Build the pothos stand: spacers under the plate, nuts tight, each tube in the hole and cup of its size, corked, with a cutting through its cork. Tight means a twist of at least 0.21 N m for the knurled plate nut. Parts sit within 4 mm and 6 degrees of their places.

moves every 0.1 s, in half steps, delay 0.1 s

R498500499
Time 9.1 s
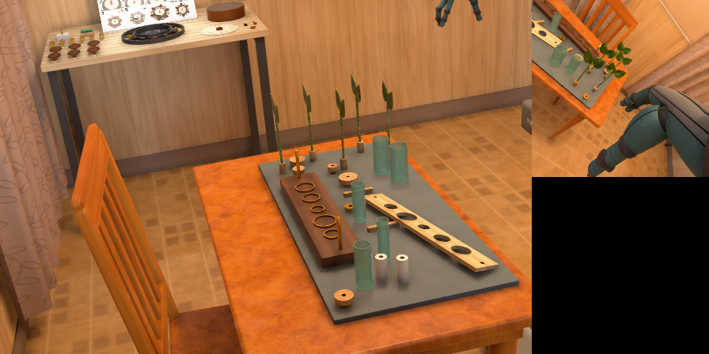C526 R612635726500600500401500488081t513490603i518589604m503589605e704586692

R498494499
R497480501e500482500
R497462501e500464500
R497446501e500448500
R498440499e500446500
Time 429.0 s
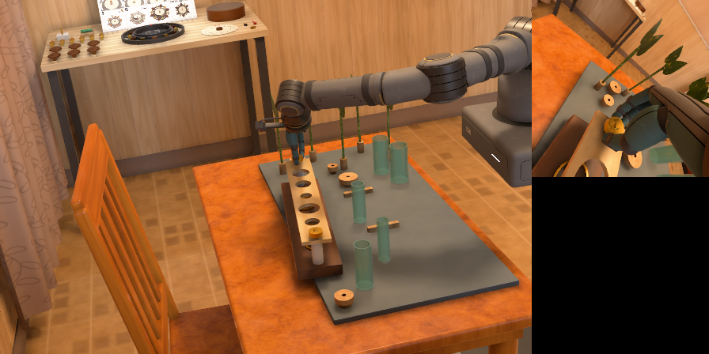C526 R499686652500600501513499599020t514523604i518556605m503555605e572628601

hold
hold
Rt500508498i499492498m500496498
R500500500500500500500
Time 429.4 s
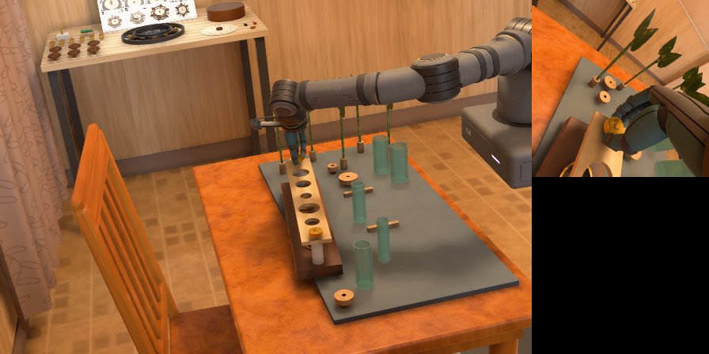C526 R499686653500600500523500597020t514522604i518556605m503554605e570629604

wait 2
Rt500506499i499494499m500498499
Rt500502500i500498500m500499500
Rt500499500i500501500m500501500
Rt500499500i500501500m500501500
Rt500498500i500502500m500502500
Rt500497500i500502500m500502500
Rt500494500i500505500m500507500
Rt500489500i500510500m500512500
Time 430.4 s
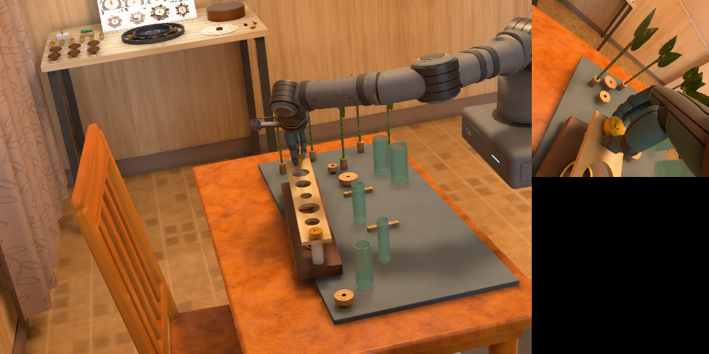C526 R499686652500600500523500597027t514519604i518559606m503557605e570629604

Rt499491500m500511500
hold
hold
hold
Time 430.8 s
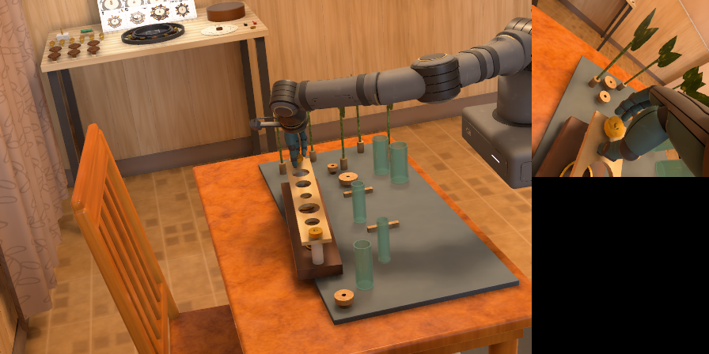C526 R499686652500600500523500597047t513510604i518569606m503569605e570629604

hold
R500498502500494500500
R500498500500486500500
R500498500500474500500
R500498502500462500500
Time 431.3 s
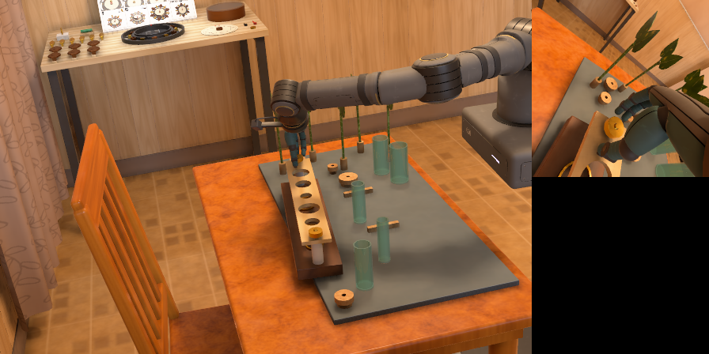C526 R499686652500600500518500598047t513509604i518569606m503570605e571629603

R500496502500450500500
R500496502500440500500
R502496500500436500500
R502500500500432500500e530464467
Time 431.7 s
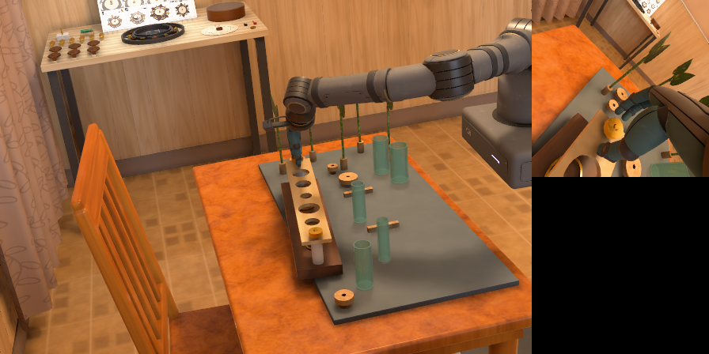C526 R499685652500600500488500599047t513509604i518569606m503570605e575625597

R502500500500432500500
R500500502502432502500
R500498502500434502500
R500500502500434500500
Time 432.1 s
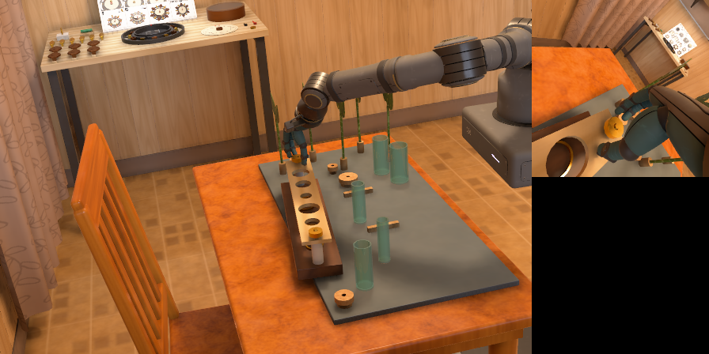C526 R499685652500600500450500586047t513509604i518569606m503570605e579618593

R500500502500436500500
R500500502500438500500
R502498502500440500500
R503498504500442500500
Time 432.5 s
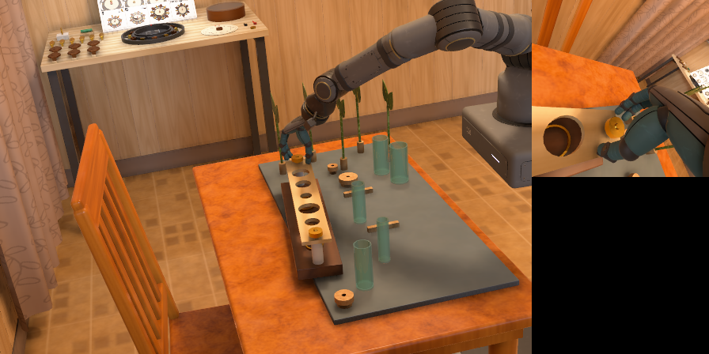C526 R499686652500600500421500561047t513509604i518569606m503570605e579601600

R500498502500444500500e497418635
R498498502500446500500e501436645
R498498500500446498500e507456652
R498496500500442500500e511470653
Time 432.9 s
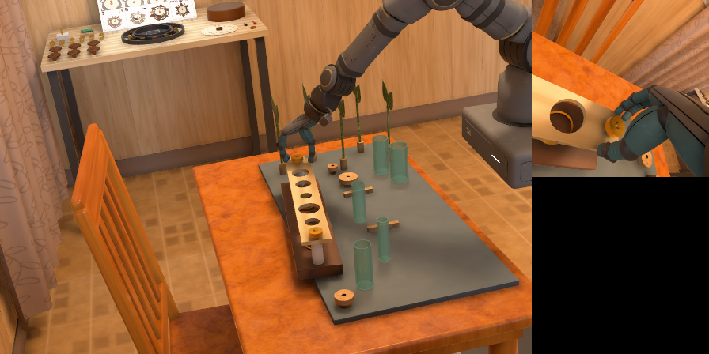C526 R499686653500600500405500533047t513509604i518569606m503570605e578586622

R498494500498438500500e513488632
R498494498498434500500m501499500e511500602
R500496500498434500500e505510573
R500500500498432500500t500502500i499498500m500498500
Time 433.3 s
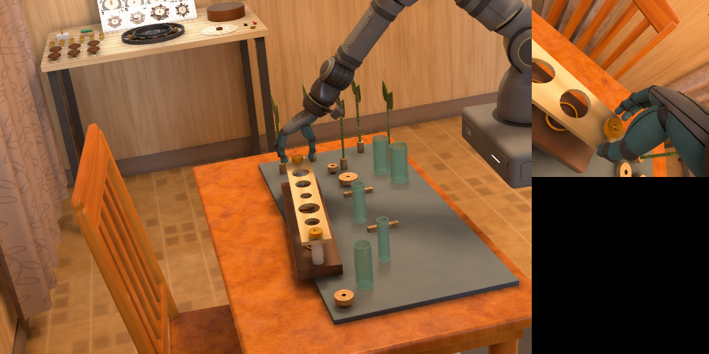C526 R499685653500600500400500497047t513509604i518569606m503569605e580583645

R502502500498432500500t500505500
R500502500498432498500t500502500m500498500
R500502500500432498500t500503500i500498500
R500504502500434498500t500507499i500495499m500497499
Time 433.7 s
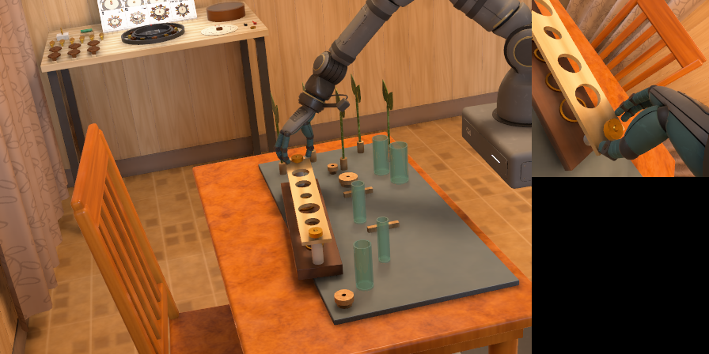C526 R499685652500600500410500457042t513512604i517567606m503567605e579585653

R502504502500440500500t500501500i500499500m500499500
R502502500498448500500t500504500i500496500m500497500
R500500500498460500500t500499500i501500500m500498500
R500500500500474500500t500499500m500499500
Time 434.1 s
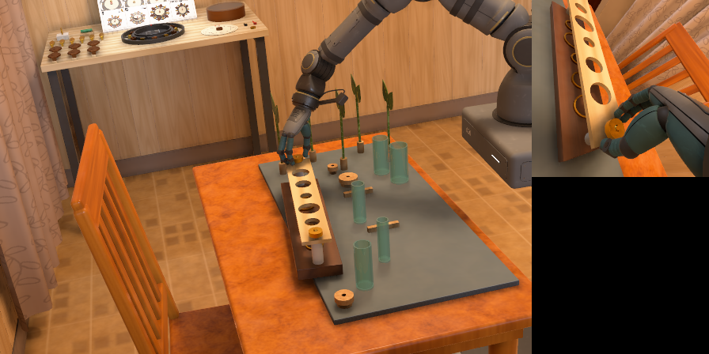C526 R499685653500600500430500429035t513516604i517563606m503565605e576591656

R500500500500486500500i500501500
hold
hold
hold
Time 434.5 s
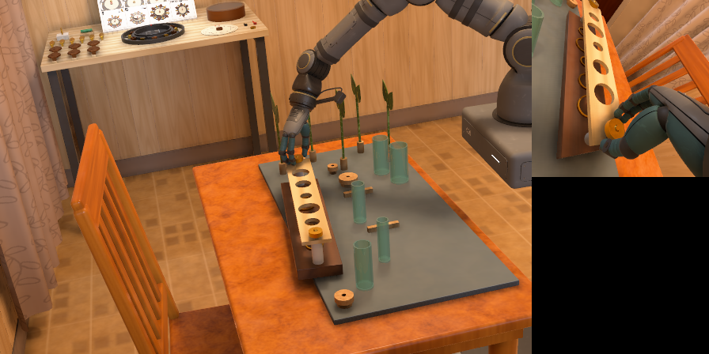C526 R499685653500600500437500423037t513515604i518564605m503564605e575593657

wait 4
Rt500505500i500495500m500495500
hold
Ri500494500m500495500
Rt500504500i500494500m500495500
Ri500494500m500495500
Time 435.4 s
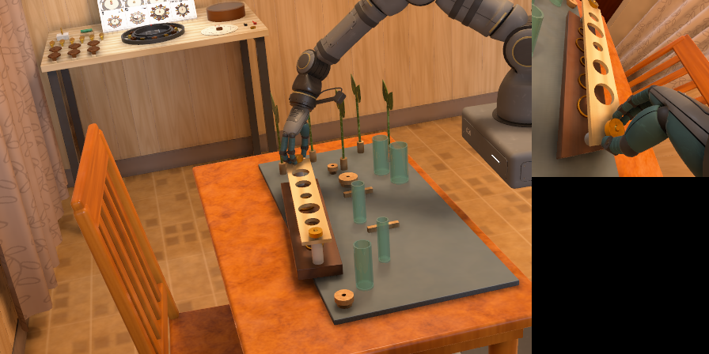C526 R499685653500600500437500423027t513519604i518558606m503559605e575593657

Rt500504500i500494500m500495500
Rt500501500i500499500m500499500
R500500500t500503499i500496498
Rt500508498i500494498m500498499
Rt500509498i500493498m500497499
Rt500509498i499493498m500496498
Rm500496499
hold
Rt501509498
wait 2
R500498500500504500500
R500498500500510500500
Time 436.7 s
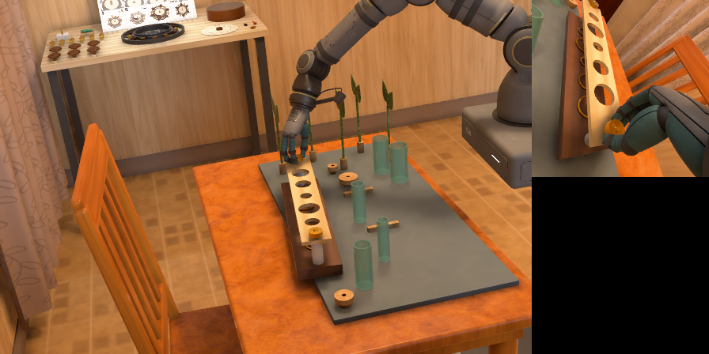C526 R499686652500600500437500423020t513522604i517554605m503555605e575593657

R500500500500520500500
R500500500500530500500
R500500500500540500500
R500498500500548500500
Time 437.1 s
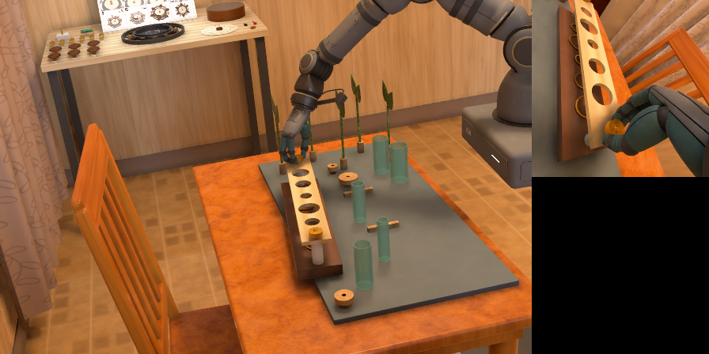C526 R499686652500600500429500429020t513522604i517554605m503555605e576591657

R500498500500552500500
R498498500500552500500
R498500500500552500500
R498498500500552500500
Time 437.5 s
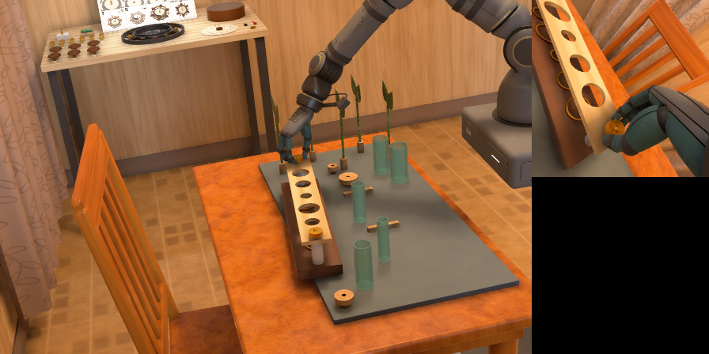C526 R499686652500600500412500453020t513522604i517554605m503555605e578587655

R500498500500552500500
R498498500500552500500
R500500500500552500500
R500498500500552500500
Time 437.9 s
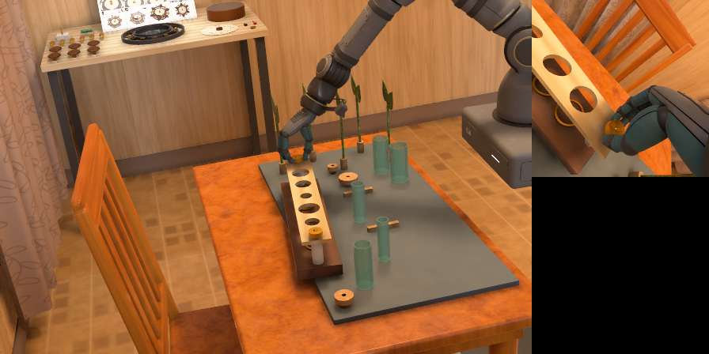C526 R499686652500600500402500482020t513522604i517554605m503555605e580584651

R500500500500550500500
R500502500500550500500
R502504502500546500500
R502504502502546498500
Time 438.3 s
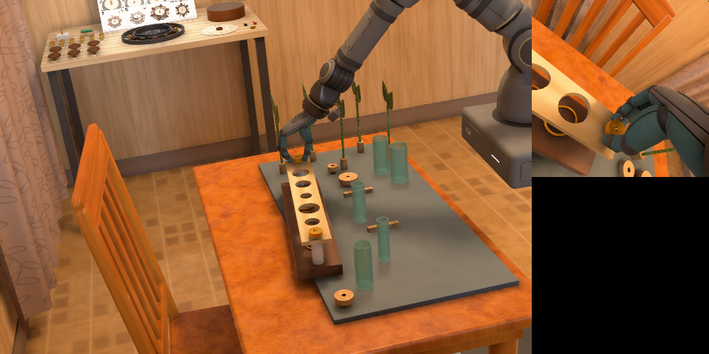C526 R499686652500600499401500513020t513522604i517554605m503556605e579583642

R502502502502542498500
R500500500502542500500
R500500502502540500500
R502502502500540500500
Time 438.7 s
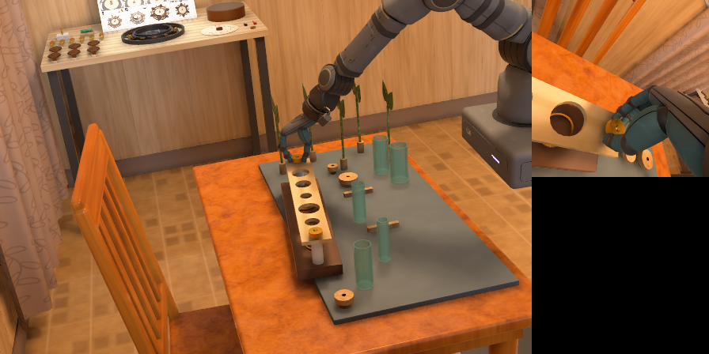C526 R499686652500600499408500538020t513523604i518555605m503556606e578588620

R502502502502542500500
R502502502502544500500
R502500502502548500500
R502500502502550498500m501495498
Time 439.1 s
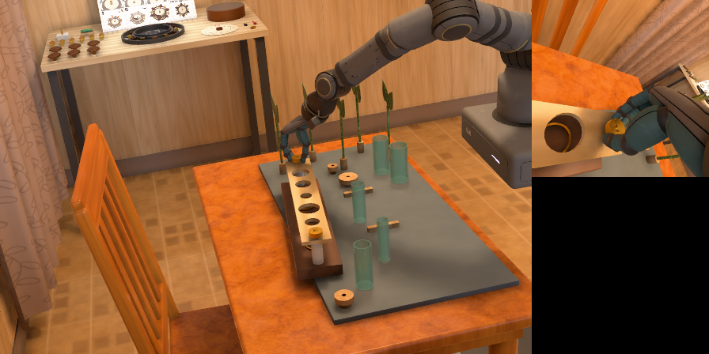C526 R498686652499600500420500560020t513523604i518555605m503556606e578599603

R502500502502550498500
R502500500502552498500
R502500500500552500500
R502500500500552500500
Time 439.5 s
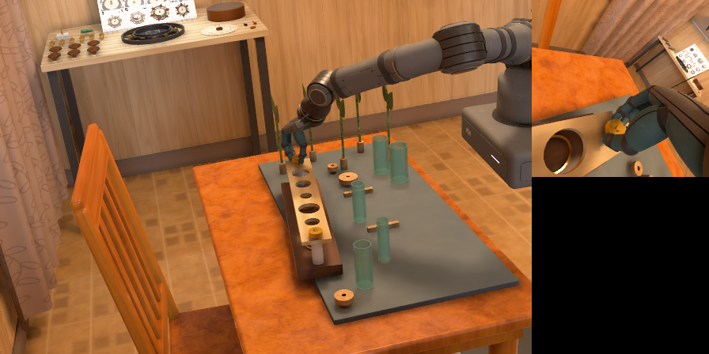C526 R498686652500600500441500581020t513523604i518555605m504556606e579613594

R502502500500552500500
R502502502500552498500
R502500502500552498500
R501500504500552498500e477538525
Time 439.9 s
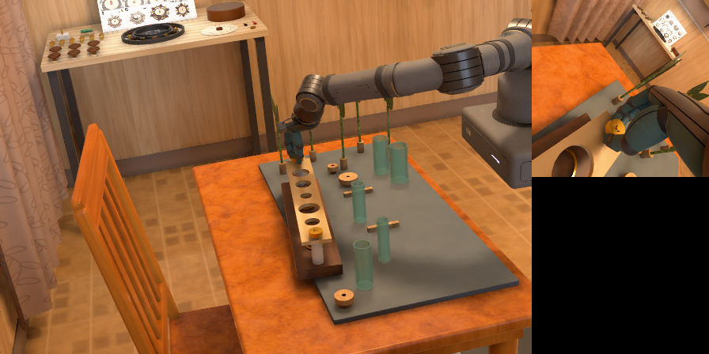C526 R498686652499600500469500595020t513523604i518555605m504557606e578622593

R500500502500554498500
R500500502500552498500
R502500502500548498500
R502500502500540500500
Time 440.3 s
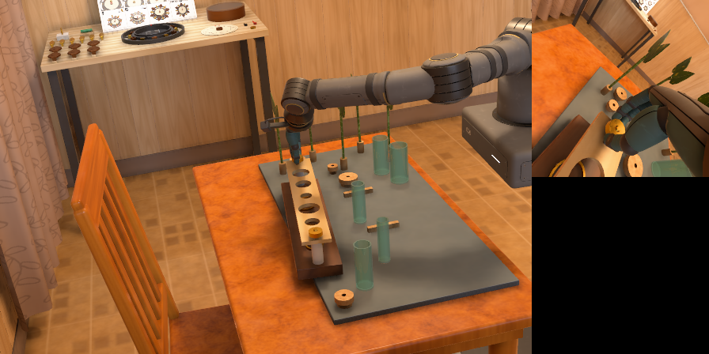C526 R498686653500600500500500600020t513523604i518555605m504556605e574628599

R502500502500532500500
R500500500500522500500
hold
hold
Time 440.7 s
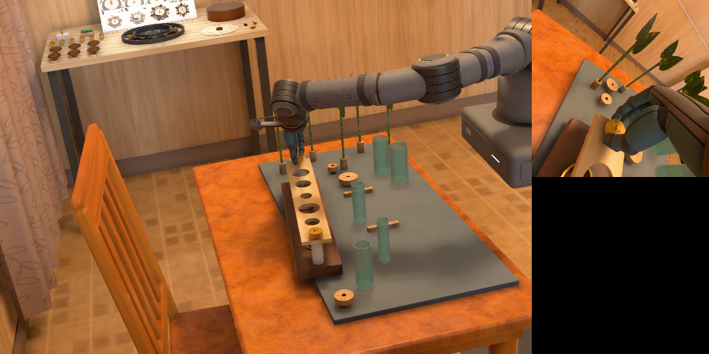C526 R498686653500600501521499598020t513523604i518555605m504556605e570629604

hold
Rt500506499i500495499m500496498
Rt500502500i500498500m500498500
Rt500499500i500501500m500501500
Rt500499500i500501500m500501500
Rt500498500i500502500m500502500
Rt500497500i500502500m500502500
Rt500494500i499507500m500506500
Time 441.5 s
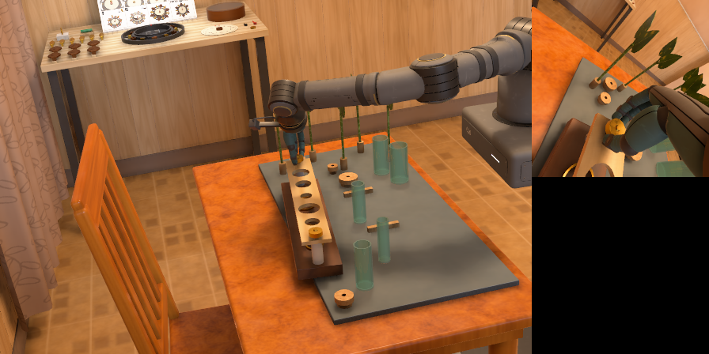C526 R498686653500600501523499597024t513521604i518557606m504558606e570629605

Rt500489500i499513499m500510499
R500498502i500511499
Ri500506500m500506500
Rt500497500
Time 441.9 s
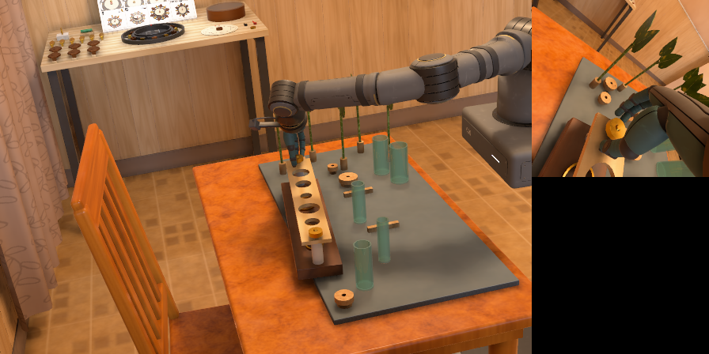C526 R498686653500600501523500597043t513512604i517568605m504567605e570629605

hold
hold
R500498502500494500500
R500498502500488500500
R502498500500474500500
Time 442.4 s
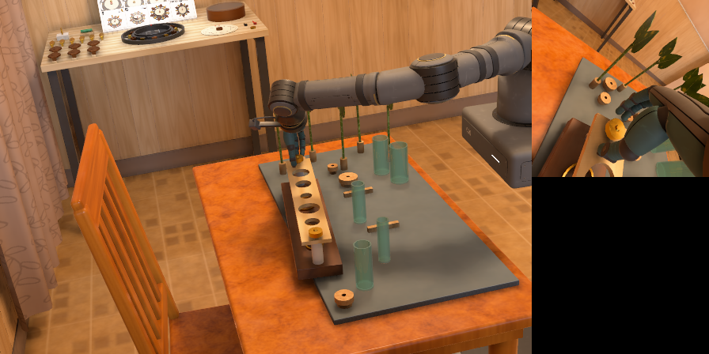C526 R498686653500600501522499597048t513509604i517570605m504570605e570629605

R502498500500462500500
R502496500500448500500
R502496502500438500500e534478454
R502498502500434500500e534474458
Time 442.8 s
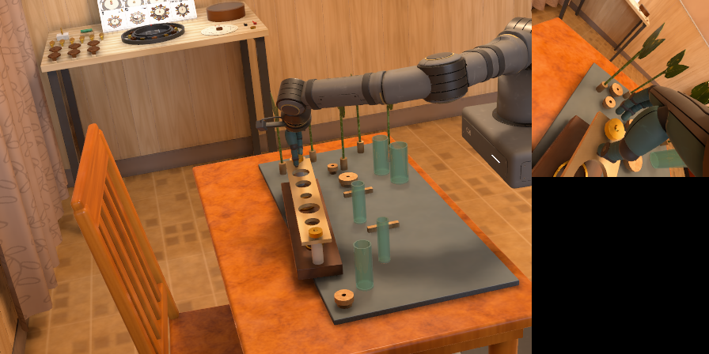C526 R498685652500600500502500600048t513509604i517570605m504570605e573627599

R502498502500432500500
R502498500500432500500
R500500502500432500500
R500500500500432500500
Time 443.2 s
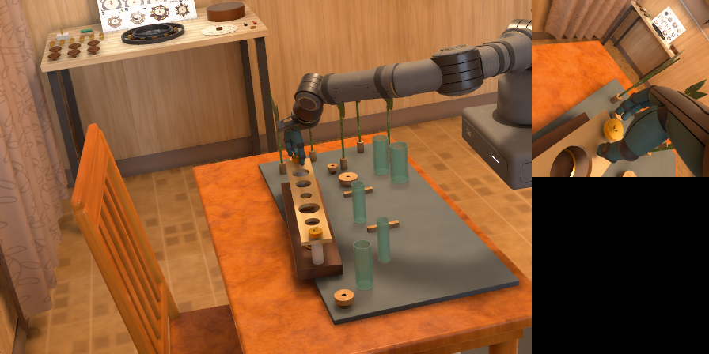C526 R499685652500600500463500593048t513509604i517570605m504570605e578621593

R500502500500432500500
R502500500500434500500e497406547
R502500502500438500500e492400569
R500500502500442500500e492402589
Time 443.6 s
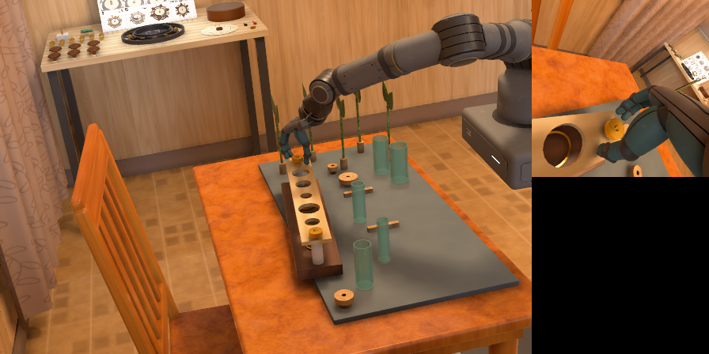C526 R499686652500600500429500570048t513509604i517570606m504570605e579606597

R500500502500446500500
R500500502500448500500
R500496502500448500500
R500496500500448500500
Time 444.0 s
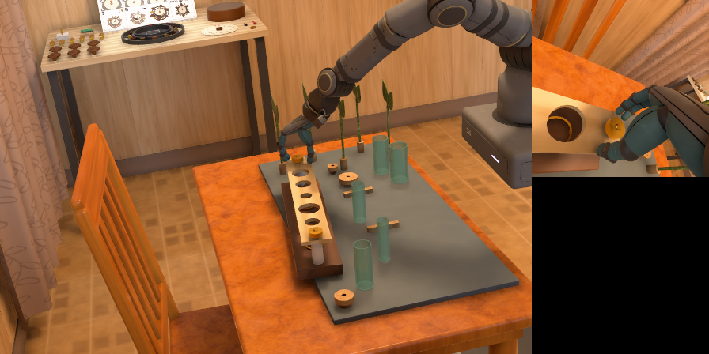C526 R499686652500600500410500543048t513509604i517570606m504570605e578590614

R500494500500444500500e505468613
R500494500500440500500
R498496500498436500500t500501500i500499500m500499500
R500498502498434500500
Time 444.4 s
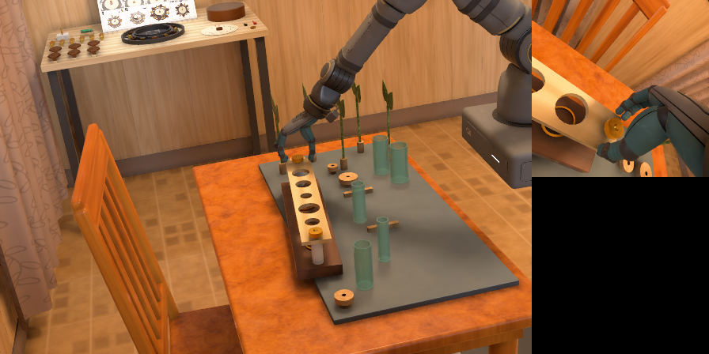C526 R499685652500600500401500513048t513509604i517570605m504570605e578583634

R500502502498432500500t500502500i500498500m500498500
R502502502500432500500t500504500
R502504500500430500500t500502500i500498500m500498500
R502504500500430500500t500503500i500498500
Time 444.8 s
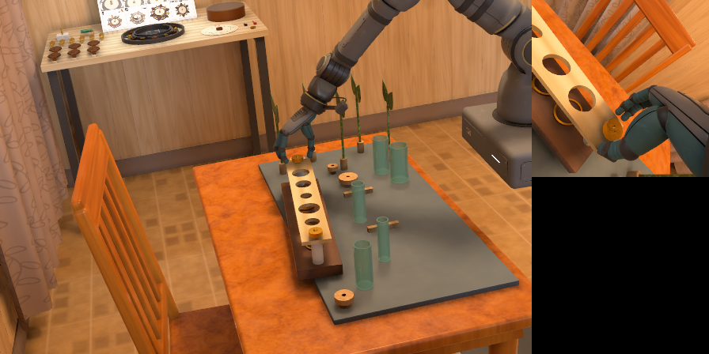C526 R499685653500600500404500473044t513511604i517568606m504568606e577585641

R500504502498432498500t500507499i500495499m500497499
R500502502500440498500t499500500i500499500m500499500
R500502502500448500500t500504500i500497500m500498500
R500502500500460500500t500499500i500499500
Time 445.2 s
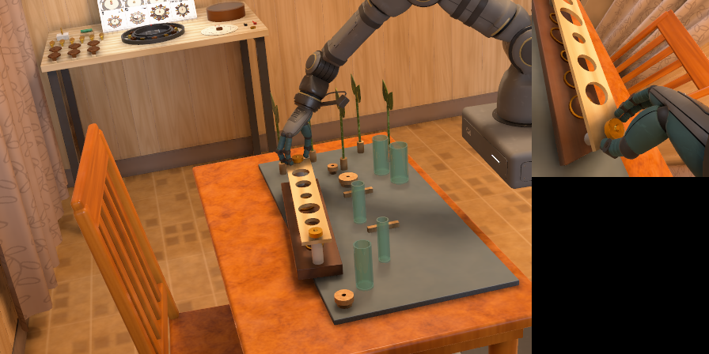C526 R499686653500600500423500437037t513516604i517565605m504566605e573591646

R500500500498472500500t500503500i500498500
Rt500498500i501500500
hold
Ri500501500
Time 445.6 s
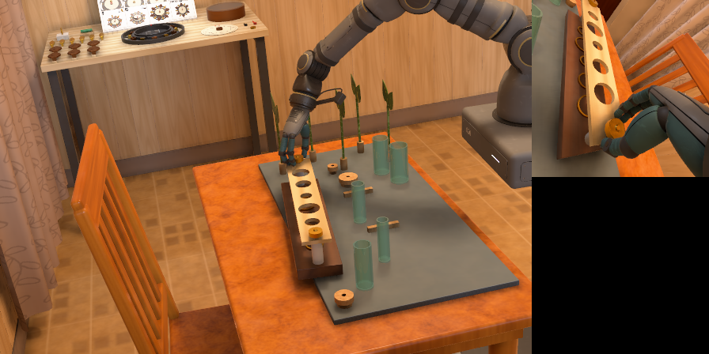C526 R499686653500600500436500423035t513516604i518563605m504565605e572594648

R500500500500500500500
hold
Rt500503500i500497500m500497500
Rt500505500i500495500m500495500
Ri500495500m500495500
Rt500504500i500495500m500495500
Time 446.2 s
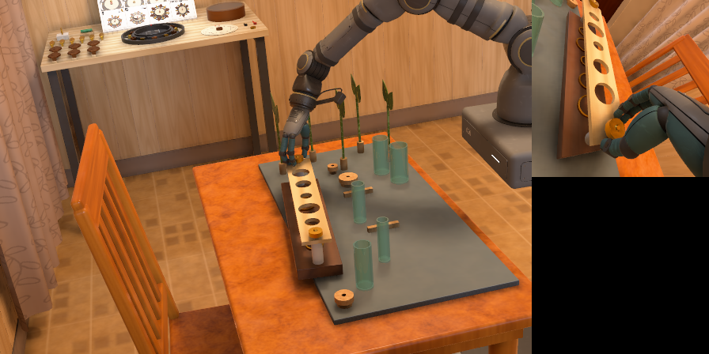C526 R499686653500600499437500423032t513517604i518562605m504562605e572594648

Rt500504500i500495500m500495500
Ri500495500m500495500
Rt500499500i500495500m500495500
Rt500501500i500499500m500499500
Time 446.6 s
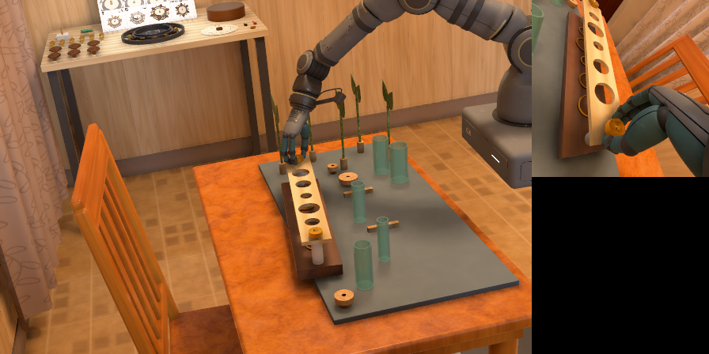C526 R499686653500600499437500423023t513520605i518556606m504556606e572594648

Rt500506499i500497499m500499499
Rt501511498i500495498m500498499
hold
Rt501510498i500493499m500496499
Rt500508498i500494499
Rt500506499i499495499m500497499
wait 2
R500500500500504500500
R500500500500510500500
R500500500500522500500
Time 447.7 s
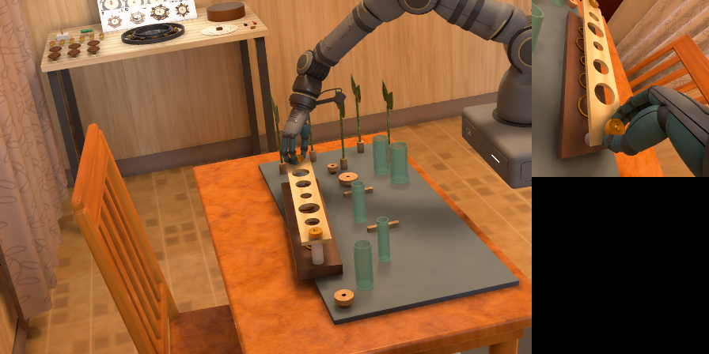C526 R499686653500600499436500423022t513521605i517555606m504555605e572594648

R500498500500532500500
R500498500500542500500e512476479
R500498500500548500500
R500498500500550500500
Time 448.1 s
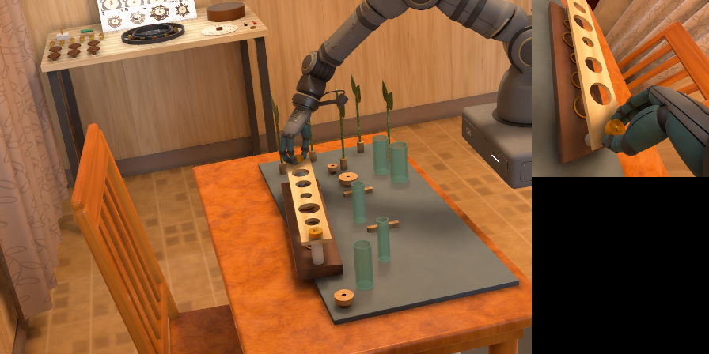C526 R499686652500600499425499434021t512521605i517554605m504555605e573591646

R500498502502552500500
R500498502502552500500
R500500502500552500500
R501500504500552500500
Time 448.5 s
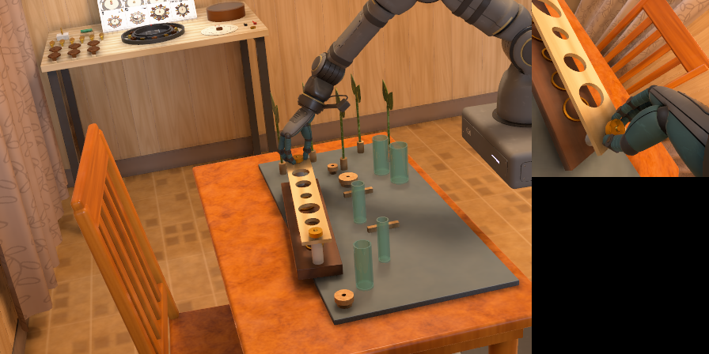C526 R499686652500600500408500461021t512522605i517554605m504556605e576587642

R501500504500552500500
R500500502500554500500t501507498i500495498
R500500502500552500500t501508498i500494498m500496498
R500500502500550500500t501508498m500495498
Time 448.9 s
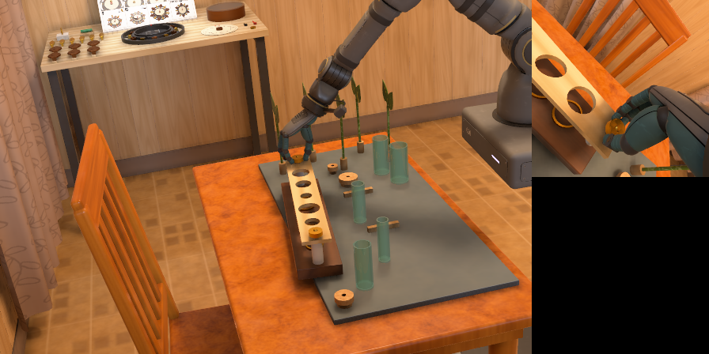C526 R499686652500600499400500491020t513522604i518555605m504556605e578584639

R500500502502548500500e502498461
R500500502502546500500e497506437
R500500502502542500500t500508498e496518409
R500500502500540500500e495532395
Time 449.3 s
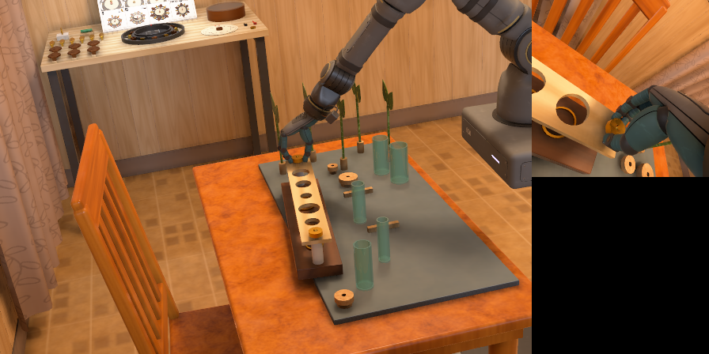C526 R499686652500600500402500521020t513523604i518555605m504556605e578584633

R500500502500538500500e497544388
R500500502500540500500e500554390
R500500502502540500500
R500500502502542498500
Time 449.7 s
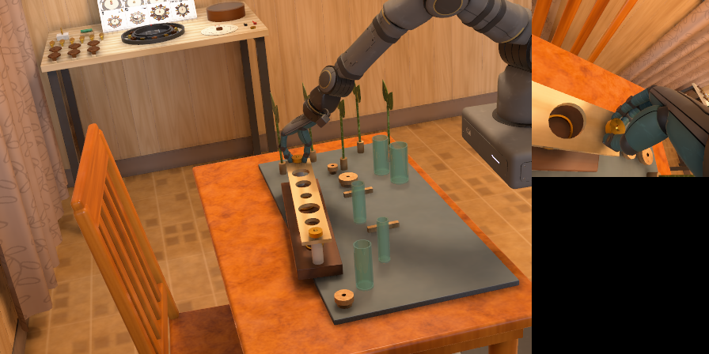C526 R499686652499600499410500543020t513523604i518555605m504556605e578590615

R500498502502544498500
R500498502502546500500
R500498502502548500500
R502498502500550500500
